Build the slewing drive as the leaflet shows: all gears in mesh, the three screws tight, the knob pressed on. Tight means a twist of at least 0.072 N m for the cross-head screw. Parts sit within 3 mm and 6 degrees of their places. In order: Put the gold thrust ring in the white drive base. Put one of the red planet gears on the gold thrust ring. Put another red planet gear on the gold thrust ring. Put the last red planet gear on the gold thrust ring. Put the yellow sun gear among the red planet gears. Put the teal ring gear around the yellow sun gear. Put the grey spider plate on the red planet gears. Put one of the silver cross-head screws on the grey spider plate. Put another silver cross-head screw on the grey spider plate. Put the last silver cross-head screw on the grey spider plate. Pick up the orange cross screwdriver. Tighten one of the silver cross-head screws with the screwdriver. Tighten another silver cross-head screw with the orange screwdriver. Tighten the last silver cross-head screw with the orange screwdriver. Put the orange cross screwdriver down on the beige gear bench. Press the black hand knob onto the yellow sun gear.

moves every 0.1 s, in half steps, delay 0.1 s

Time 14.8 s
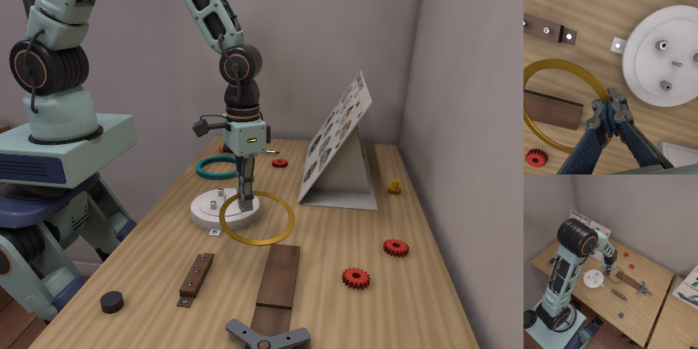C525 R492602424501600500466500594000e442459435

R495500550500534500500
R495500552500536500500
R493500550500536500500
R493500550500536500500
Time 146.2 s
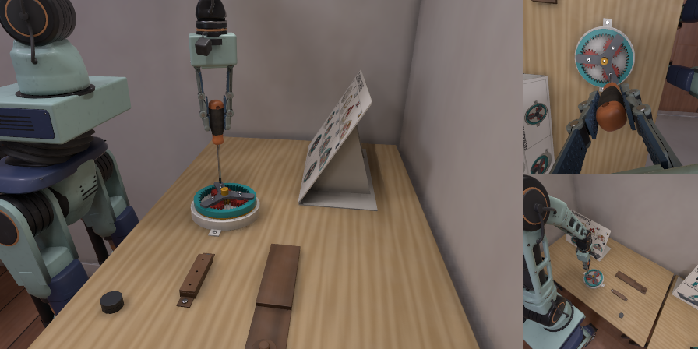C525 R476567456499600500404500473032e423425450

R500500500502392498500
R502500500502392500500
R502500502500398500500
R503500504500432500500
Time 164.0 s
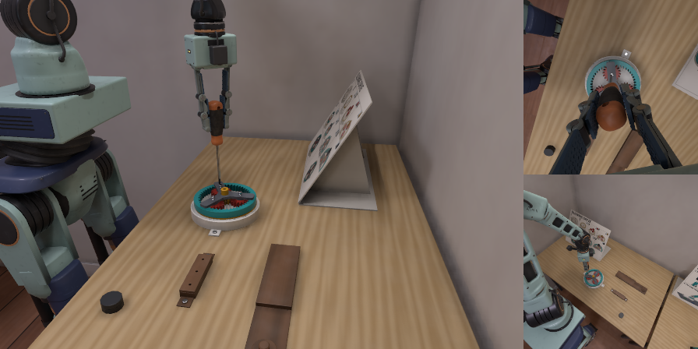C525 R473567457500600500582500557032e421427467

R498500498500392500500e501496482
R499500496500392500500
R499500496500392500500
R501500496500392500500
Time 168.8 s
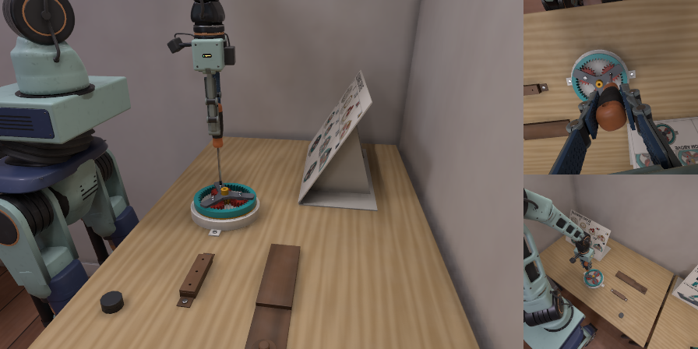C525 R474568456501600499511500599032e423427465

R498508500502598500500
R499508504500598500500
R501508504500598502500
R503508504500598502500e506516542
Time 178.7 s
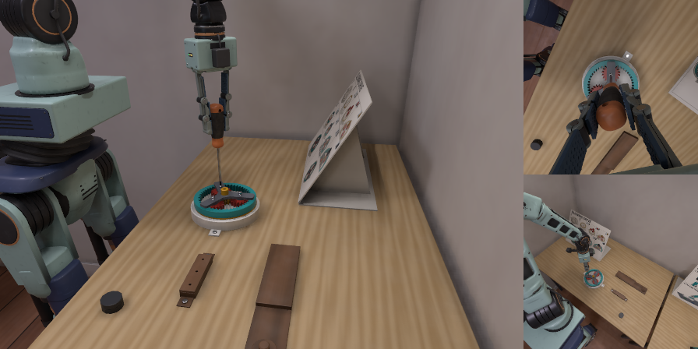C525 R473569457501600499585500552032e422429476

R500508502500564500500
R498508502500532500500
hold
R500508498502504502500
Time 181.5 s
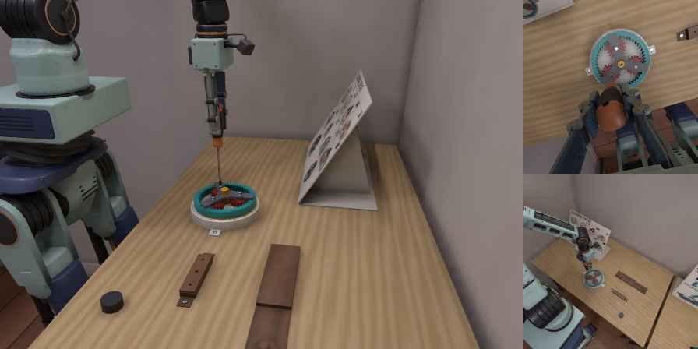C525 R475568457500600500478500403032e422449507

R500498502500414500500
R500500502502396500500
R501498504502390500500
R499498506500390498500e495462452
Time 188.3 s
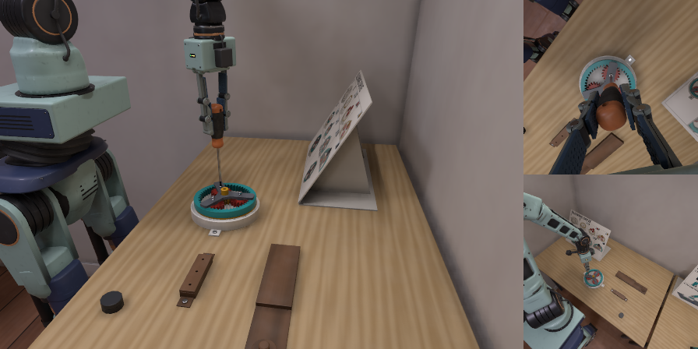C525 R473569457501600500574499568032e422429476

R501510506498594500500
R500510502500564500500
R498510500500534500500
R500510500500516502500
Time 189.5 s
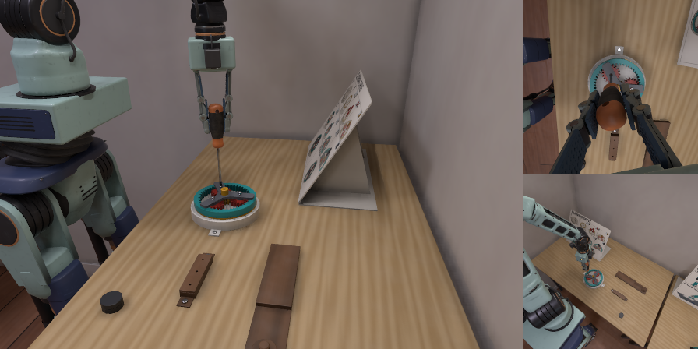C525 R473569458501600500599499517032e421433484

R499484496500414500500
R503492493500394500500
R506494489500390500500
R510494488500392500500e509490460
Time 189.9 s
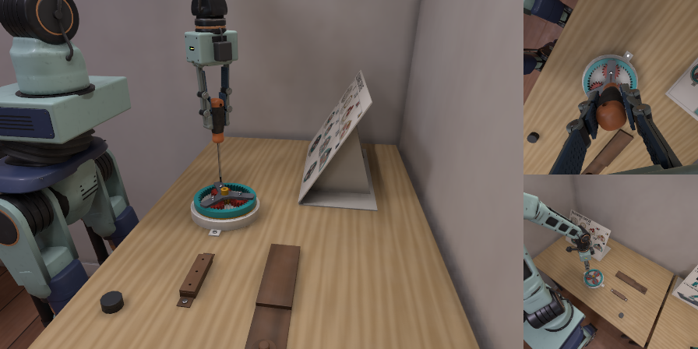C525 R474565456500600500569500572032e420429477

R514496485500392500500
R517496483500390500500
R519496480500392500500
R519496480500392500500e514500475
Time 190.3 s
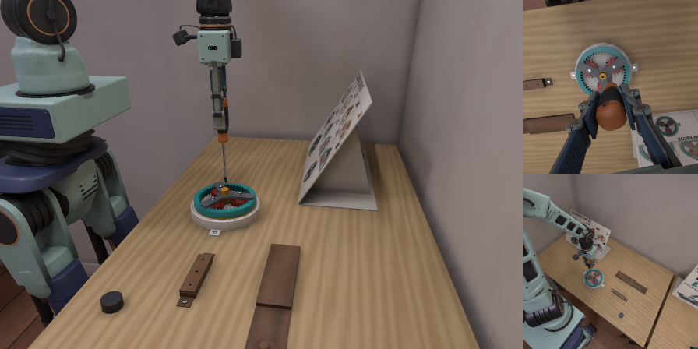C525 R478564452500600500494500600032e422427468

R523498482500392500500
R523500482500392500500
R519502480500392498500
R517502483500390498500
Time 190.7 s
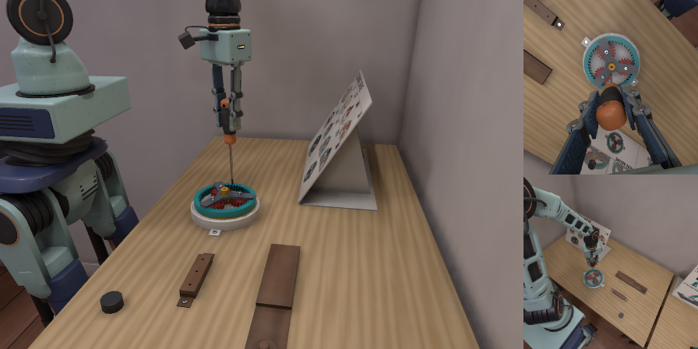C525 R483564448500600500422500563032e426427462

R520502486500390500500e517504481
R521504490500392500500
R517504493500392500500
R511504494500390498500
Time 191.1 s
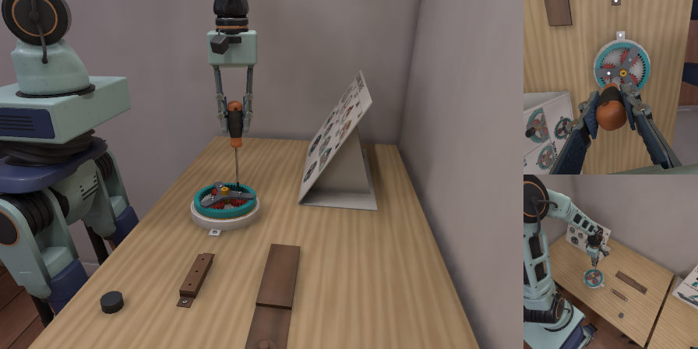C525 R488565446500600500401500485032e429428457

R506504499500390498500
R504502501500392500500e505500483
R503500504500398500500
R502500502502430500500
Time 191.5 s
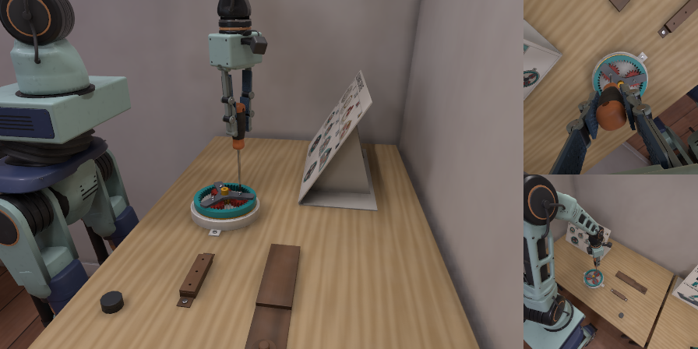C525 R489566446500600500444500417032e431428452

R502500498502468500500
R500500502500490500500
hold
hold
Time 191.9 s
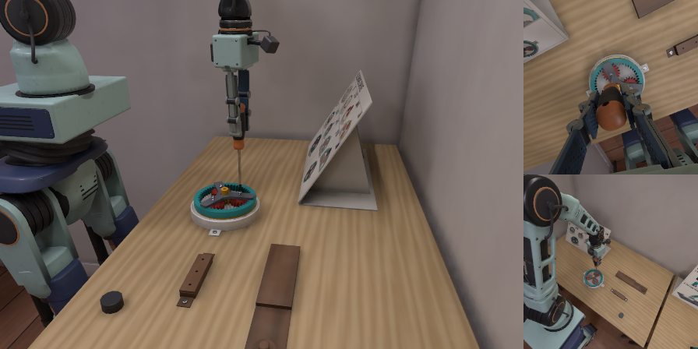C525 R489566447500600500465500406032e431428450

hold
R500502498
R500506498
R498510498
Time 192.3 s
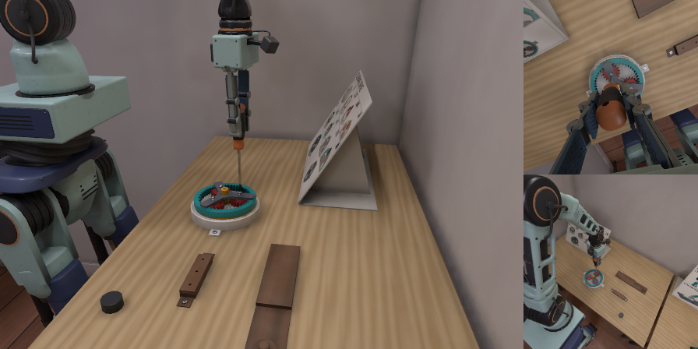C525 R489566447500600500465500406032e431428450

R498510500500502500500
R500508500500514500500e507504495
R502506498500534502500
R497506496500562500500
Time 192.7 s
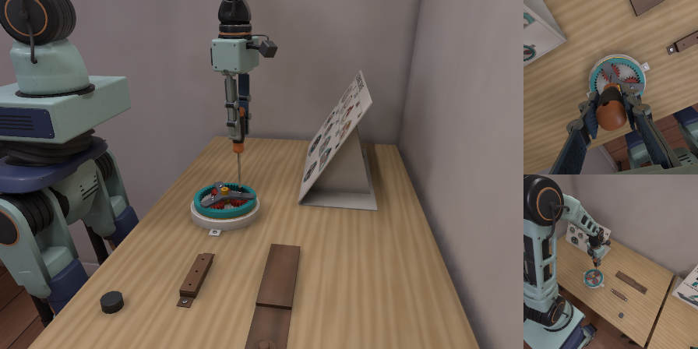C525 R489568447500600500458500409032e433429450

R497506496500586500500
R496506499498596500500
R496506501498598500500
R493506497500598500500e501504528
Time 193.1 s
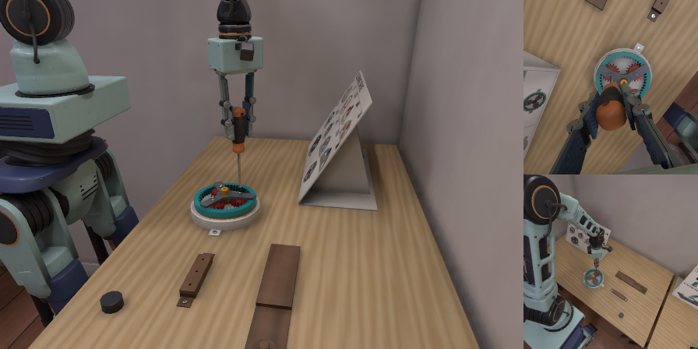C525 R489568446500600501412500453032e433429452

R495506497500598500500
R498506500498598502500
R496506501498592502500
R496506501498564500500
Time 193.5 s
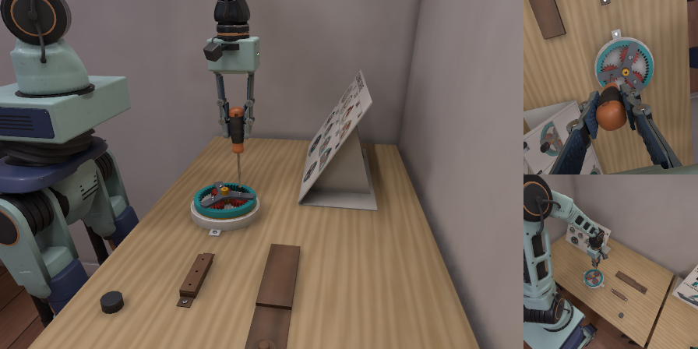C525 R488568445500600501403500523032e432429457

R496506499500532500500
hold
R500506500498504502500
hold
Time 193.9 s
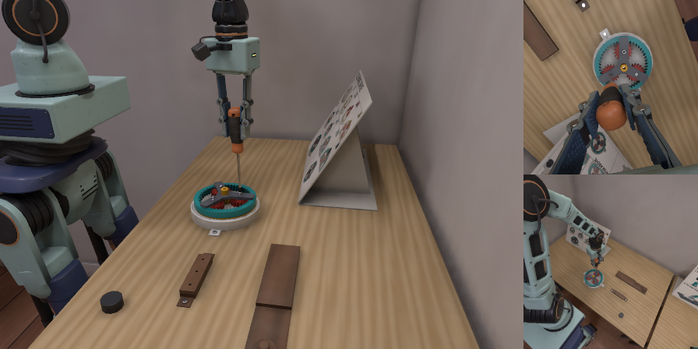C525 R487568445501600501410500544032e432429459

hold
R498506498500514500500
R498508500500536500500
R501508504498566502500
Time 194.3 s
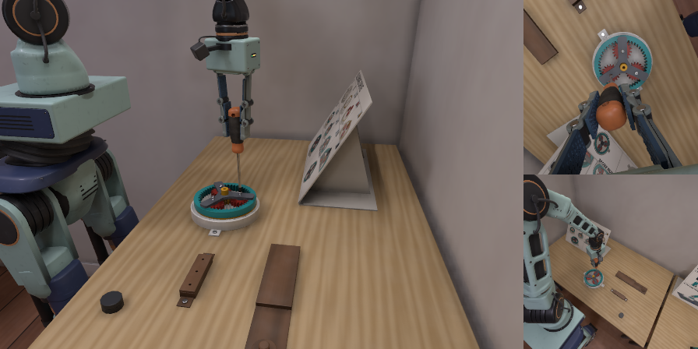C525 R487568445501600501414500552032e432429459

R499508504498592502500e504510536
R496508503500604500500
R496508503500606500500
R498508502500606502500
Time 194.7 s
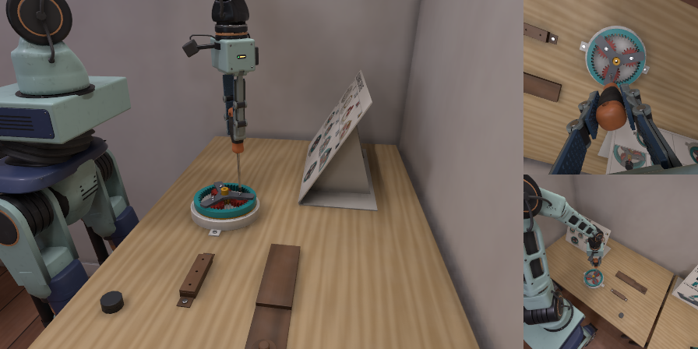C525 R486568445501600501466500594032e432430465

R501508506498606502500e506516546
R499508506498608500500
R499508506498608500500
R500508502500608500500e509522549
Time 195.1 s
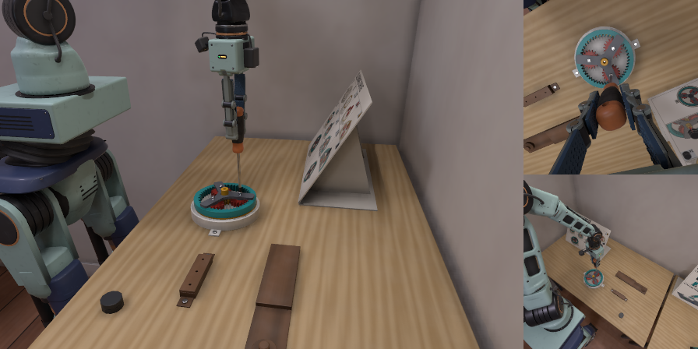C525 R486568446501600500544500590032e432433473

R502508502500606502500
R502506502500606502500
R503506504498606502500e507532552
R504506501498606502500
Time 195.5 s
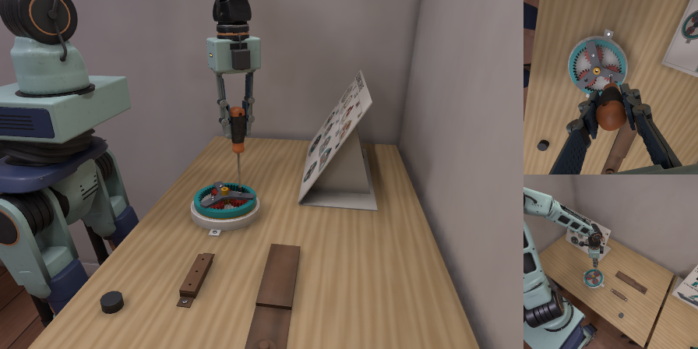C525 R486568447500600500595499531032e433437482

R504506501498608502500e510538553
R500506500498608500500
R500506500498606500500e507540552
R499506496500606500500
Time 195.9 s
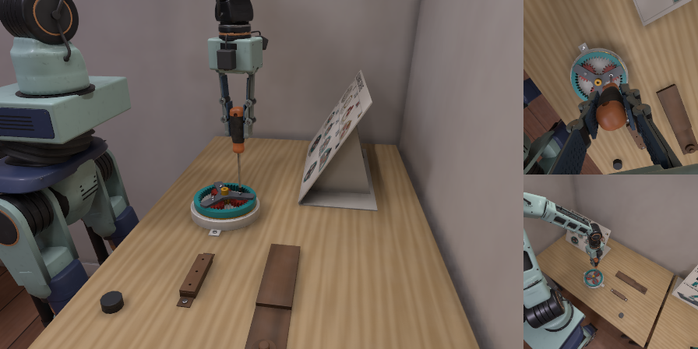C525 R487568448500600500588500452032e435444492

R501506496500606502500e513548547
R502506500498606502500
R500506498498606502500
R500506498498606502500
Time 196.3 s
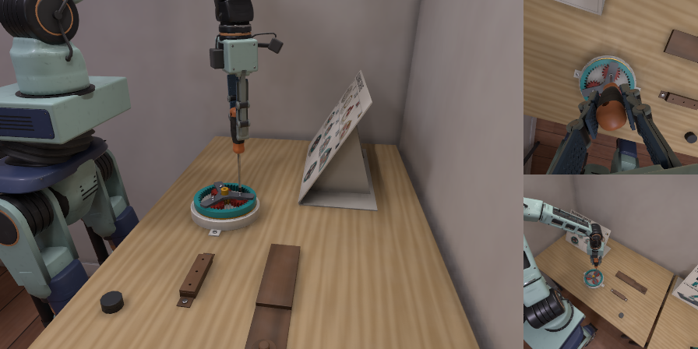C525 R488568447500600501527500404032e436452501

R499506496500600502500
R500506500498568502500e507536525
R498506500498534500500
hold
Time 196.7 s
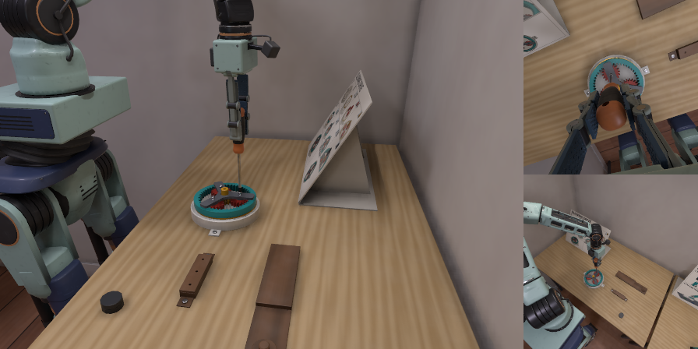C525 R488568447500600501468501405032e438459507

R498506500
hold
hold
R498502500
R498498500
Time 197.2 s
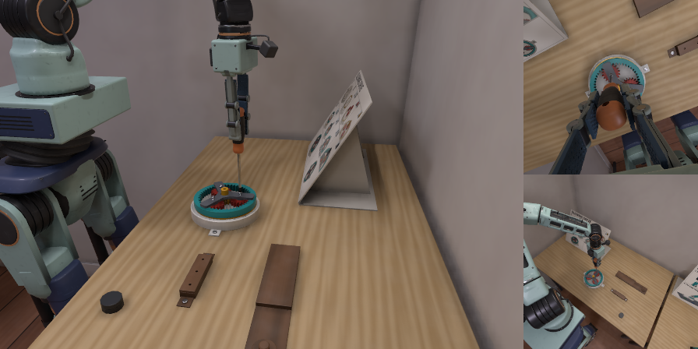C525 R488568447500600500465501406032e438460508

R500494500
R500490500500492502500
R502494500500454502500
R500498502500414500500
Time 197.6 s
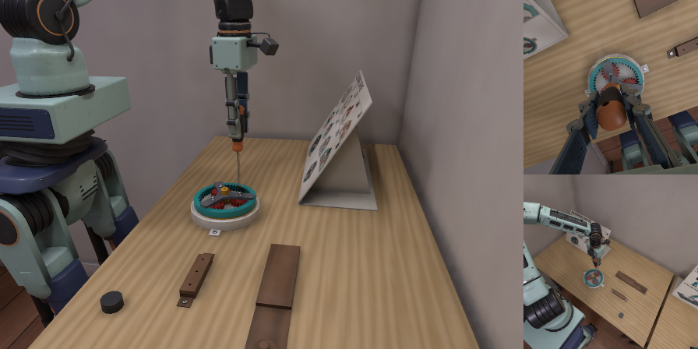C525 R488567447500600500472500404032e437460508

R501500504500396500500e493462471
R499500506500392500500
R499500506500390500500e492460465
R498498500502390500500
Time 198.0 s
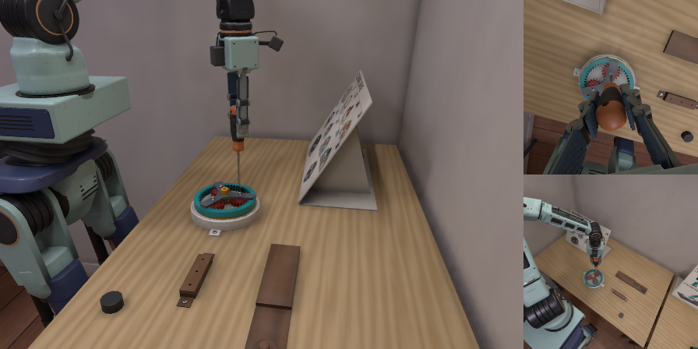C525 R488567448499600500548500412032e436452501

R498498500502390500500
R497500505500392500500e490464457
R496500503500392500500
R496500501500392500500e492470455
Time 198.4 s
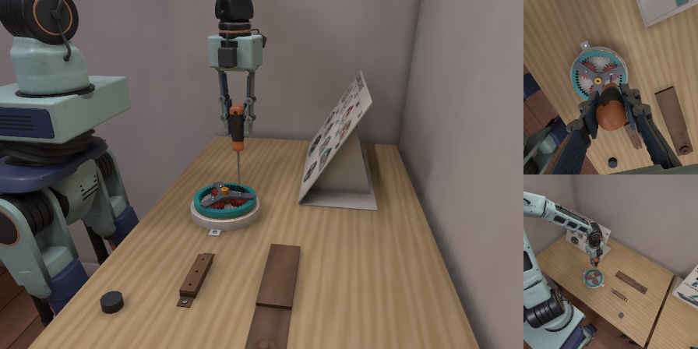C525 R486567448499600499597501477032e434443492

R495498497502390500500
R494498501500390500500
R496498499500392500500e496476458
R498500498500392500500
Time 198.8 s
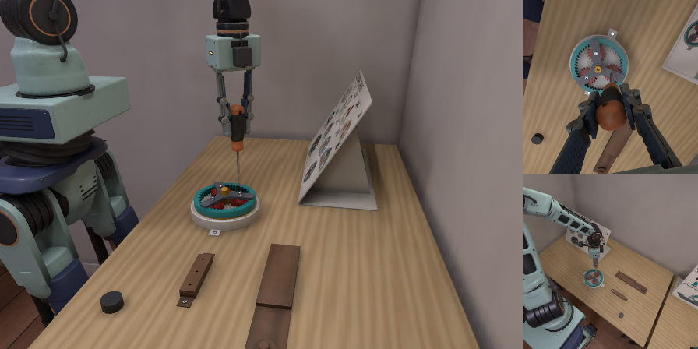C525 R485567447500600499582500557032e432436481

R499500494502392500500
R499500496500392500500
R497498496500392500500e498490466
R499498496500392500500
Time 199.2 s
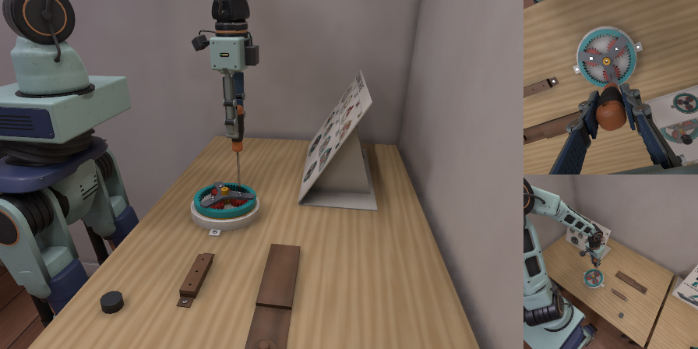C525 R486567445500600500514500599032e432432471

R499500496500392500500
R501500496500390500500
R504500497500392500500
R504498497500392500500e501496473
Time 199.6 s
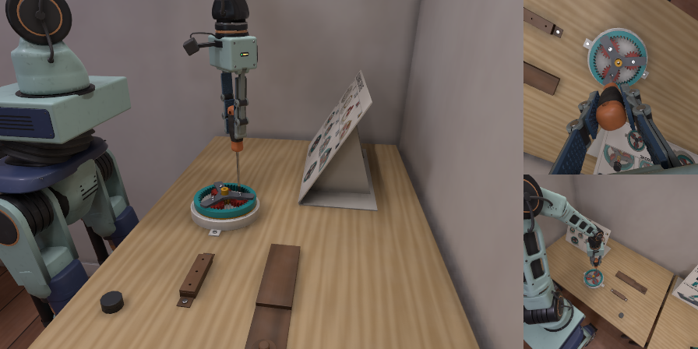C525 R487567445500600500436500577032e431430463

R504498499500392500500
R504500499500392500500
R504500499500390500500
R504500499502390500500e500498478
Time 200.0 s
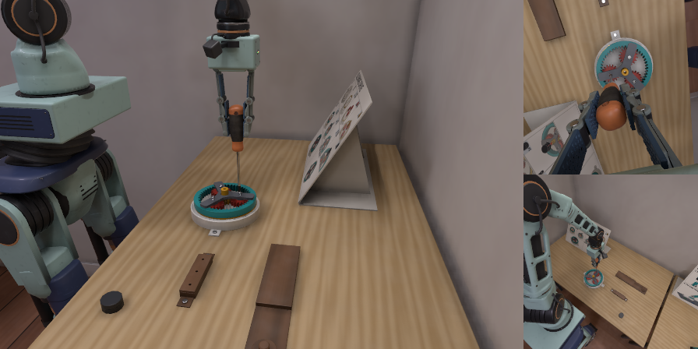C525 R488567445500600500400500506032e432429458

R504500499502392500500
R505500503500392500500
R503498504500392498500
R500498500502398498500
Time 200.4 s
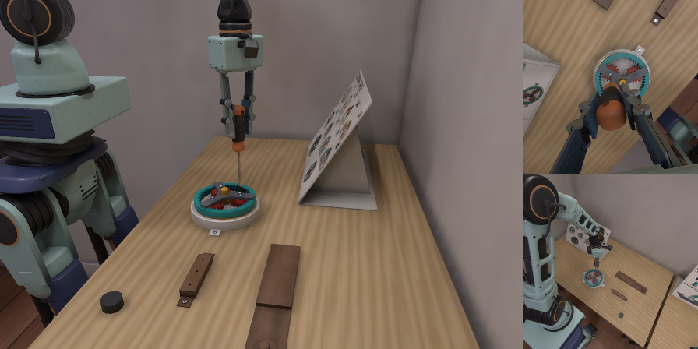C525 R489567446499600500428500430032e432429453

R500500500502430500500
R500500502500468500500
R500500502500490500500
hold
